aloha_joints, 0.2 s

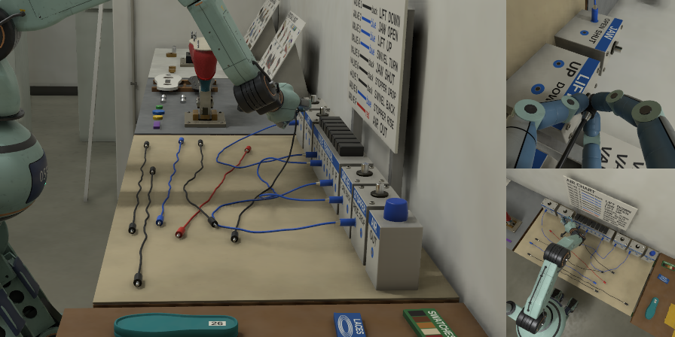R joints -4 53 89 -71 -57 46, 640 247 915, 46 83 -33, 39 14 91, 8, tips 0 -11 145, 9 5 145, -12 8 146. Torso joints 280. Base. Camera 401 -1763 1344, 7 96 -28, 100 -6 2
[-0.069, 0.925, 1.558, -1.238, -0.995, 0.799, 0.05, 0.000, -0.011, 0.145, 0.009, 0.005, 0.145, -0.012, 0.008, 0.146, 0.280, 0.000, 0.000, 0.000]

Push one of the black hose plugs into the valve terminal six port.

[-0.047, 0.889, 1.702, -1.078, -1.048, 0.735, 0.08, 0.000, 0.007, 0.134, -0.016, -0.008, 0.126, 0.014, -0.008, 0.126, 0.280, 0.000, 0.000, 0.000]
